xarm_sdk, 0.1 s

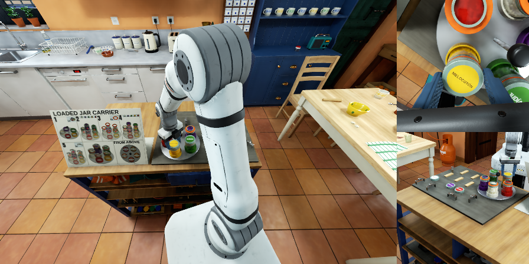R 470 115 113, 0 0 -100, 51 -86 0, 57. Camera 0 127 686, 65 -20 -73, -29 -96 0
arm.set_servo_cartesian([470.4, 114.6, 112.7, 179.9, -0.1, 30.4])
arm.set_gripper_position(438)

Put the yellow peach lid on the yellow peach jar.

arm.set_servo_cartesian([470.6, 114.6, 112.5, 179.9, -0.1, 30.4])
arm.set_gripper_position(523)
